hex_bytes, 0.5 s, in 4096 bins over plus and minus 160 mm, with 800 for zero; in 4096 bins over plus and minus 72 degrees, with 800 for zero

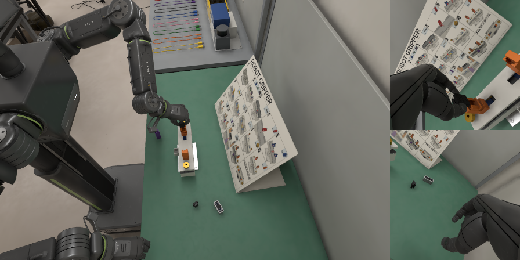R -209 710 77, 0 100 0, 100 0 8, 19, tips 13 17 104, 13 62 105, 5 37 62, -9 34 55, -18 32 50. L -98 709 511, -2 97 24, -100 0 -9, 9, tips 13 -24 104, 13 -54 105, 6 -37 54, -8 -35 48, -18 -35 44. Base. Camera 912, -5 83 56, 100 7 0

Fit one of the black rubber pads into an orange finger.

800800800800800800C298008008008008008008008008008008008008008008008147EE8437FB7FE7F3FFF800800800800800800800800800800800800800800800800800800
